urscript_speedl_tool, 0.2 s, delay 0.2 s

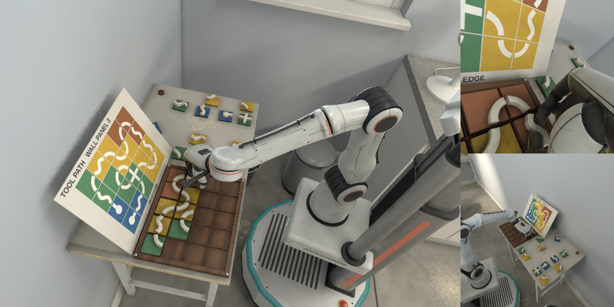R -22 913 622, -2 100 3, -48 -4 88, 3, tips 24 49 154, 26 81 156, 9 64 89, -15 61 79, -31 59 72. Base. Camera 930, 9 77 63, 99 -11 0

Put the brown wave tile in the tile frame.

speedl(in_tool([0.001, 0.002, -0.012, 0.00, 0.00, 0.00]), a=5)
rq_move(238)
set_thumb([0.000, 0.000, 0.000])
set_index([0.000, 0.000, 0.000])
set_middle([0.000, 0.000, 0.000])
set_ring([0.000, 0.000, 0.000])
set_little([0.000, 0.000, 0.000])
set_base([0.000, 0.000, 0.00])
